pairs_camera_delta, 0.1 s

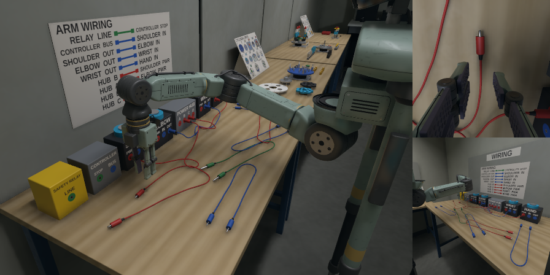R -186 94 844, 0 89 47, -89 -21 40, 30. Base. Camera 547, 0 -89 -46

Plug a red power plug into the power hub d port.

position x=-7 y=+12 z=-14 rotation rx=-0.3 ry=+0.0 rz=+0.4 | base forward=+0 left=+0 turn_left=+0.0
